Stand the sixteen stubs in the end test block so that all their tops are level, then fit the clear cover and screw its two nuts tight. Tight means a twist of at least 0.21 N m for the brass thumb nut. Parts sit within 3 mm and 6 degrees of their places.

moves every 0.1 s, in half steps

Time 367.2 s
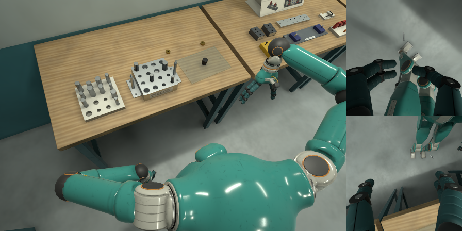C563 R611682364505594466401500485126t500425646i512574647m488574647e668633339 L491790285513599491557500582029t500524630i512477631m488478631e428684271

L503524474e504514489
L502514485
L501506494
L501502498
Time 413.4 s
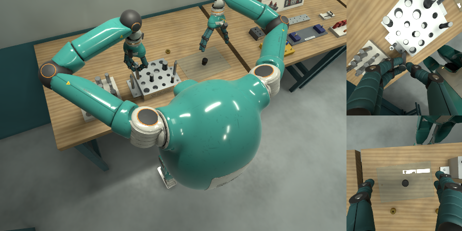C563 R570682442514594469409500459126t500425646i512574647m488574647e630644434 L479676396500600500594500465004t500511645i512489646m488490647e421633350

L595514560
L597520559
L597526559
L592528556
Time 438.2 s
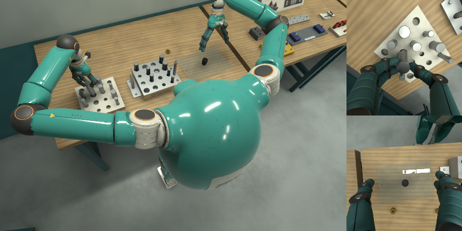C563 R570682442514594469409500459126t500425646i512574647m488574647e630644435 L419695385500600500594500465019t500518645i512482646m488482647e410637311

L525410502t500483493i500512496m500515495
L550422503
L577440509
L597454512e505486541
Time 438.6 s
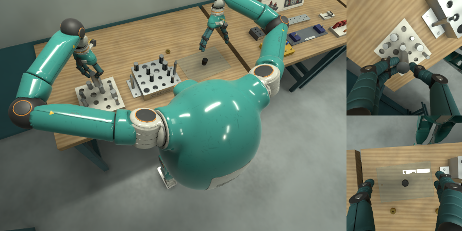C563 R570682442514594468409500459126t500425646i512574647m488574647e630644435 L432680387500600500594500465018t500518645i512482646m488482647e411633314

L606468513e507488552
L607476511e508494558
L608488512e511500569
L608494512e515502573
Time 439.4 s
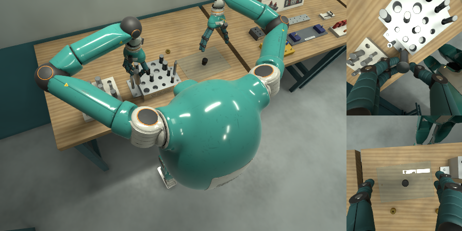C563 R570682442514594468409500459126t500425646i512574647m488574647e630644435 L479680391500600500594500465018t500518645i512482646m488482647e418633345

L569548506e527524558
L540552504e516530534
L516544501e506526513
L504526500
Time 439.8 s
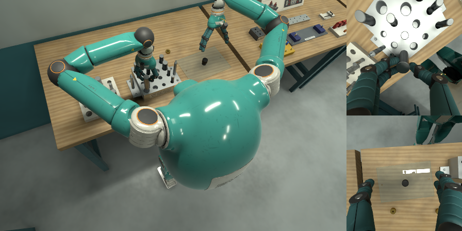C563 R570682442514594469409500459126t500425646i512574647m488574647e630644434 L486690392500600500594500465018t500518645i512482646m488482647e423639353

L498512499
L500502500500502500500
hold
hold
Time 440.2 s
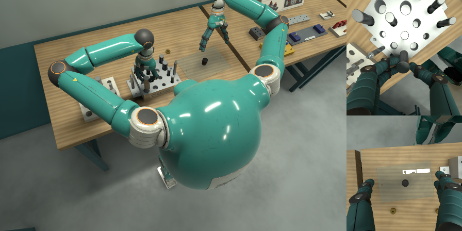C563 R570682442514594468409500459126t500425646i512574647m488574647e630644434 L486691392500600500593500464018t500518645i512482646m488482647e423640353

L497500493
L494504487
L496510488
L499514494
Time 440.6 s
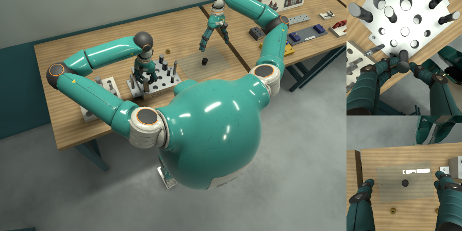C563 R570682442514594468409500459126t500425646i512574647m488574647e630644434 L486693390500600500593500464018t500518645i512482646m488482647e422640352

L501522498
L503530499
L503534499
L503534499
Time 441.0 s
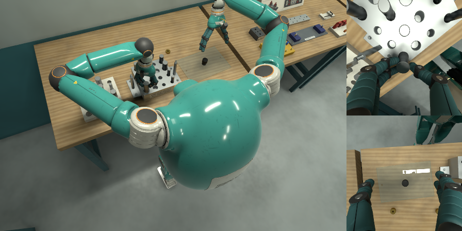C563 R570682442514594468409500459126t500425646i512574647m488574647e630644434 L486699390500600500593500464018t500518645i512482646m488482647e422644352

L501526498
L500516500
hold
hold
hold
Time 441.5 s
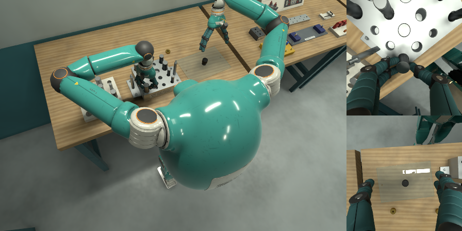C563 R570682442514594468409500459126t500425646i512574647m488574647e630644434 L486703390500600500593500464018t500517645i512482646m488483647e422646352

hold
L498504499t500488495i500510497m500511496
Lt500496499i500503499m500504499
Lt500501500i500499500m500499500
L500498500t500502500i500498500m500498500
L500478500t500503500i500497500m500496500
L500454500t500504500i500496500m500496500
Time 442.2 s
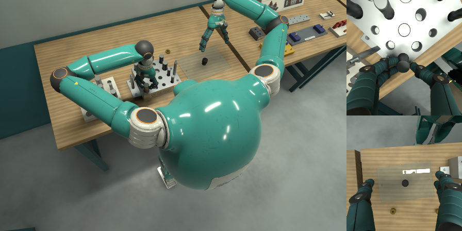C563 R570682442514594468409500459126t500425646i512574647m488574647e630644434 L486702390500600500593500464023t500520645i512479646m488480647e421646352

L499432502t500505500i500495500m500495500
L491424504i500498500
L465432506t500502500m500498500
L440450509
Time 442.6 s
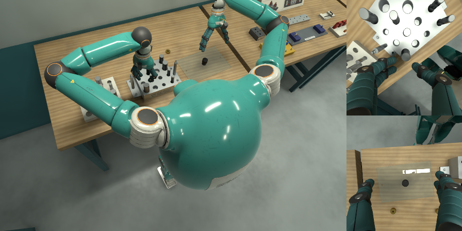C563 R570682442514594468409500459126t500425646i512574647m488574647e630644434 L483687390500600500593500464032t500525645i512476646m488476647e421637350

L415472515
L400490519
L396502519e477496443
L397510517e483498449
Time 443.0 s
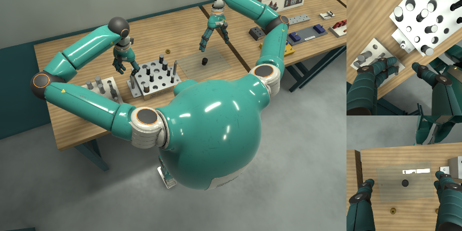C563 R570682442514594468409500459126t500425646i512574647m488574647e630644434 L462683394500600500593500464032t500525645i512476646m488476647e415635337

L400518515e487504456
L405524515
L405530515
L406534518
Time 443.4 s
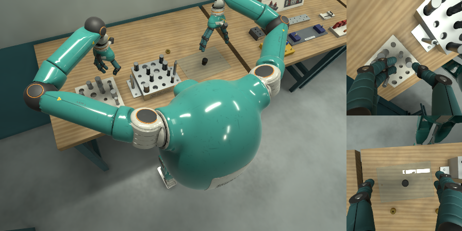C563 R570682442514594468409500459126t500425646i512574647m488574647e630644434 L441688398500600500593499464032t500525645i512476646m488476647e413637329

L417534516
L433534512
L458536506
L477542502
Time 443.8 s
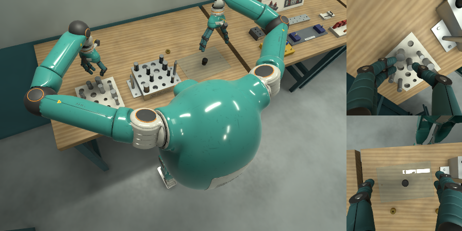C563 R570682442514594468409500459126t500425646i512574647m488574647e630644434 L426696401500600500593500464032t500525645i512476646m488476647e412641328

L492552502
L496556502
L500544500
L500528500
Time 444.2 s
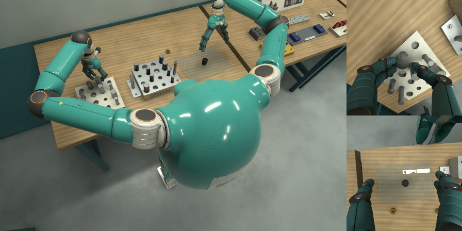C563 R570682442514594468409500459126t500425646i512574647m488574647e630644434 L425707401500600500593500464032t500525645i512476646m488476647e412645328

L503514499
hold
L500500500
hold
Lt500496500i500504500m500505499
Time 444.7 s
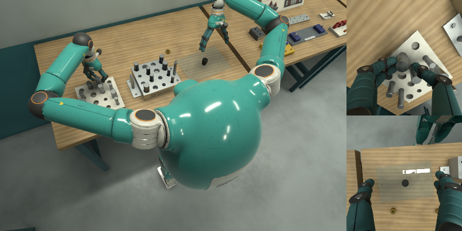C563 R570682442514594468409500459126t500425646i512574647m488574647e630644434 L425708401500600500593500464032t500525645i512476646m488476647e412646328

L499502502t500495500m500506499
L499506502i500504500m500506500
L500508500t500495500i500505500m500505500
L500506500t500495500m500499500
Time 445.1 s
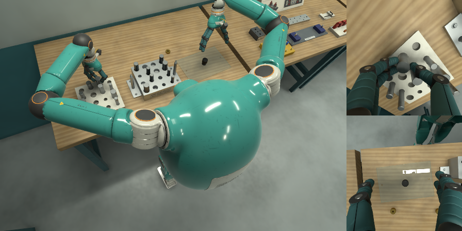C563 R570682442514594468409500459126t500425646i512574647m488574647e630644434 L425709401500600500593500464022t500520646i512480647m488481647e412646328

Lt500498500i500499500
Lt500494498i500505498m500506498
L500502500t500489495i500510496m500513496
Lt500489495
Lt500489496i500510497
Lt500488496
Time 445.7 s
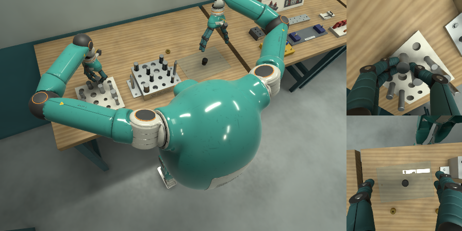C563 R570682442514594468409500459126t500425646i512574647m488574647e630644434 L425710401500600500593500464019t500518645i512481646m488482646e412647328

L500496500t500488495i500510497
L500474500m500512496
L499446502t500487495i500511497
L504420505t500485494i500512496m500513496
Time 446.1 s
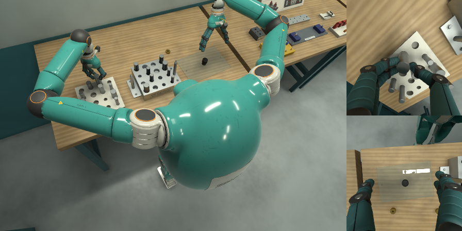C563 R570682442514594468409500459126t500425646i512574647m488574647e630644434 L425702401500600500593500464019t500518645i512482646m488482646e412644328

L512410508t500483493i500513496m500514495
L537414521i500513495
L563426535
L582442543e521478563
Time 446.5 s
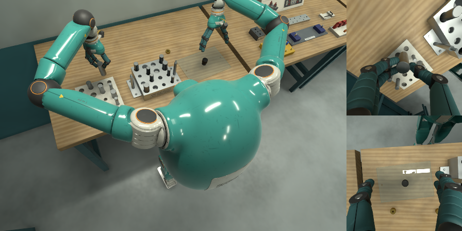C563 R570682442514594468409500459126t500425646i512574647m488574647e630644434 L435685407500600500593500464018t500518645i512482646m488482646e414638334

L591456544e525480568
L596470547
L598478548
L601482550
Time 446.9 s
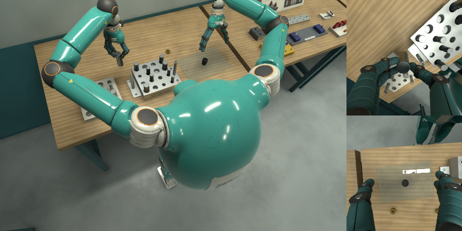C563 R570682442514594468409500459126t500425646i512574647m488574647e630644434 L453680415500600500593500464018t500518645i512482646m488482646e421636350

L601490550
L600502547
L595514544
L579526536
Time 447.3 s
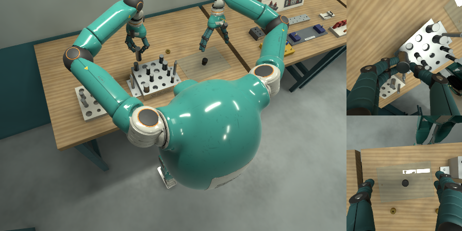C563 R570682442514594468409500459126t500425646i512574647m488574647e630644434 L475680426500600499593500464018t500518645i512482646m488482646e433636366

L558534525
L530546512
L508552505
L499542502
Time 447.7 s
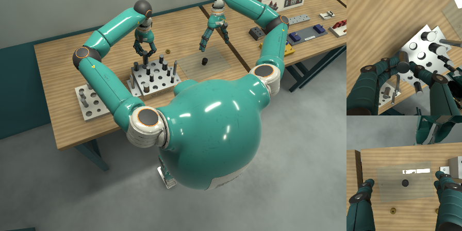C563 R570682442514594468409500459126t500425646i512574647m488574647e630644434 L483691429500600500593500464018t500518645i512482646m488482646e437641371

L500528500
L500512500
hold
L500498500
hold
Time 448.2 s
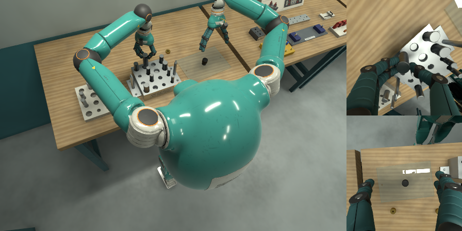C563 R570682442514594468409500459126t500425646i512574647m488574647e630644434 L483694429500600500593500464018t500518645i512482646m488482646e437643371

hold
L499500494
L496504488
L495508490
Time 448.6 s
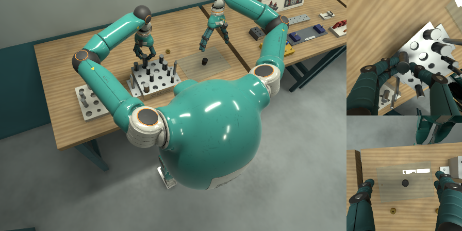C563 R570682442514594468409500459126t500425646i512574647m488574647e630644434 L482695428500600500593500464018t500518645i512482646m488482646e436644370

L497510493
L499516497
L498522499
L498526499
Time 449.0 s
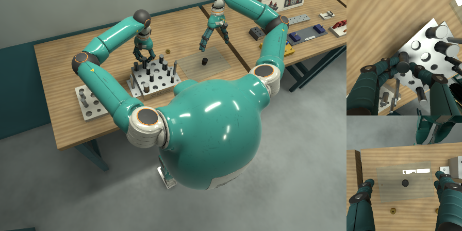C563 R570682442514594468409500459126t500425646i512574647m488574647e630644434 L482700427500600500593500464018t500518645i512482646m488483646e435646369

L498526499
L501520498
L501512498
L500504500
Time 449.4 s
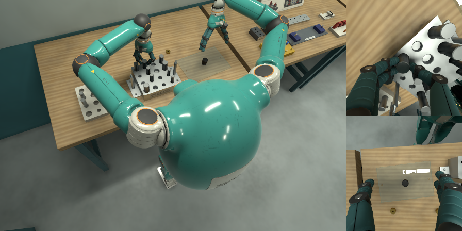C563 R570682442514594468409500459126t500425646i512574647m488574647e630644434 L482703427500600500593500464018t500518645i512482646m488483646e435648369

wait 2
L498504499t500491497i500507498m500507498
L498502499t500499500i500500501m500500501
Lt500502500i500498500m500498500
L498496499t500503500i500497500m500497500
L500480500t500503499i500496499m500496499
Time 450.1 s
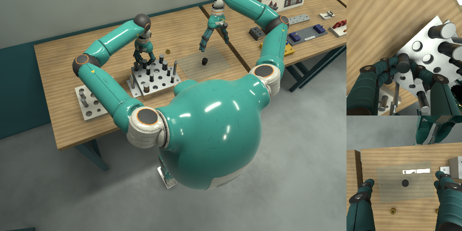C563 R570682442514594468409500459126t500425646i512574647m488574647e630644434 L482703427500600500593500464023t500520645i512480646m488481647e435648369

L499460502t500503500m500496500
L498452499i500498500
L492456495t500503500m500498500
L471462479t500502500
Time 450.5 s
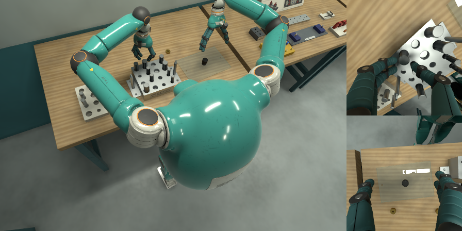C563 R570682442514594468409500459126t500425646i512574647m488574647e630644434 L481694427500600500593500464029t500523645i512477646m488477646e435643368

L448470462m500499500
L431478449t500501500
L419482441
L415488439i500499500
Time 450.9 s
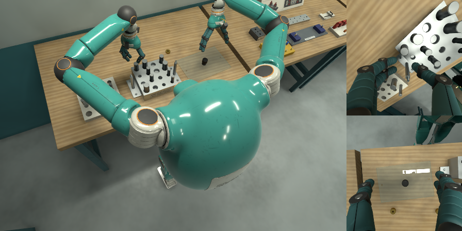C563 R570682442514594468409500459126t500425646i512574647m488574647e630644434 L467689417500600500593500464031t500525645i512477646m488477646e424640356

L417492440
L417498440
L419502441
L419508441
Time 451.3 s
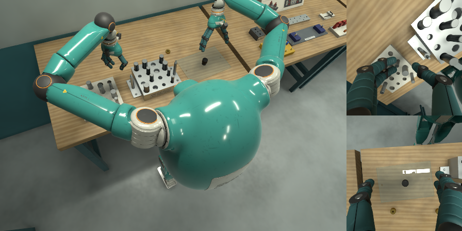C563 R570682442514594468409500459126t500425646i512574647m488574647e630644434 L448688404500600500593500464031t500525645i512476646m488477646e415639337

L421512442
L429520448e484488424
L439532454
L460544470
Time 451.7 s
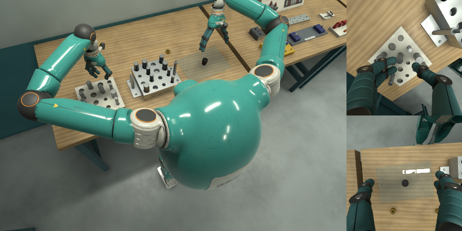C563 R570682442514594468409500459126t500425646i512574647m488574647e630644434 L432692392500600500593500464031t500525645i512476646m488477646e411637321

L479554484
L493558496
L497556501
L500542500
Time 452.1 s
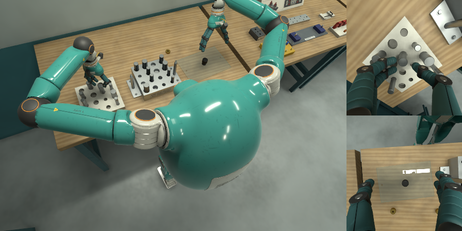C563 R570682442514594468409500459126t500425646i512574647m488574647e630644434 L430705390500600500593500464031t500525645i512476646m488477646e410641318

L500526500
L501512498
hold
hold
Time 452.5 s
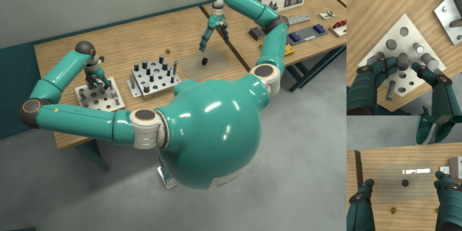C563 R570682442514594468409500459126t500425646i512574647m488574647e630644434 L430708390500600500593500464031t500525645i512476646m488477646e410643318

hold
L500506500t500496500i500504500m500504500
L503510499
L503508499t500496500m500504500
L500504500t500496500i500504500m500504500
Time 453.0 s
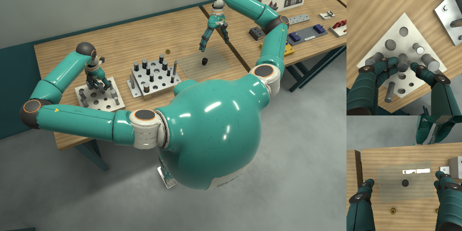C563 R570682442514594468409500459126t500425646i512574647m488574647e630644434 L430709390500600500593500464024t500521645i512479646m488480646e410643318

L500502500t500496500i500504500m500504500
Lt500496500i500504500m500504500
Lt500496500i500504500m500505500
Lt500496500i500499500m500499500
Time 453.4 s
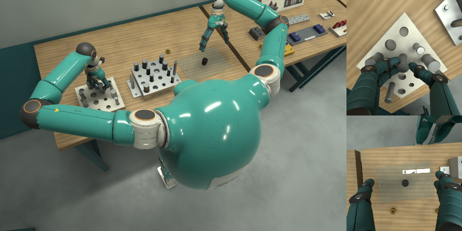C563 R570682442514594468409500459126t500425646i512574647m488574647e630644434 L430710390500600500593500464017t500518645i512482646m488483647e410644318

Lt500495498i500503499m500503499
Lt500490496i500508497m500508497
Lt500486494i500514495m500514495
L500500500500498500500t500487494
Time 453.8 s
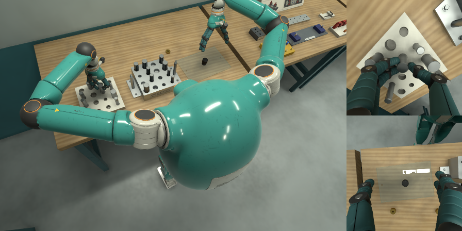C563 R570682442514594468409500459126t500425646i512574647m488574647e630644434 L430710390500600500593500464015t500515645i512483646m488484646e410644318

Lt500486494
Lt500488495i500510496m500510496
L500496500t500491496i500509497m500508497
L500474500
